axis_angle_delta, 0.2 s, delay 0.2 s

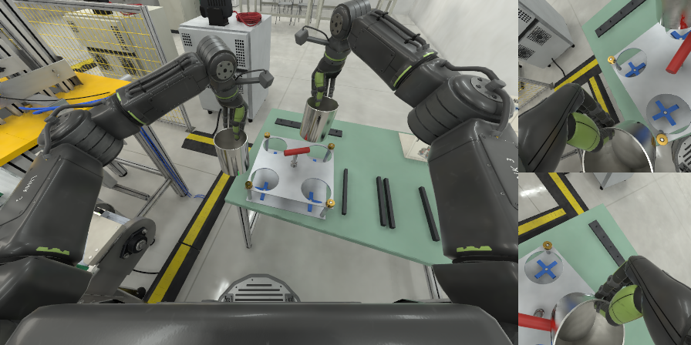R 643 -192 282, -35 -1 -94, 94 -1 -35, 0, tips 15 33 123, 21 45 124, 4 46 122, -12 47 122, -28 48 109. L 529 63 243, -31 8 -95, -92 21 32, 0, tips 15 -34 123, 20 -46 124, 3 -48 123, -12 -47 122, -28 -49 109. Base. Head 0 52. Camera 102 0 596, 62 0 -79, 0 -100 0

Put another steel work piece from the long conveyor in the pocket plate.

right position: 1.0 -4.4 -5.7; rotation: -0.04 0.25 0.97 5.4; thumb: 0.1 2.3 -0.9; index: -0.2 -1.7 -0.9; middle: 0.1 -0.7 -0.4; little: 0.0 0.0 0.0
left position: -0.8 -8.7 -2.4; rotation: 0.04 0.48 -0.87 2.1; thumb: 0.2 -2.3 -0.9; index: -0.1 1.7 -0.8; middle: 0.1 0.6 -0.3; little: 0.0 0.0 0.0
base: 0.0 0.0 0.0
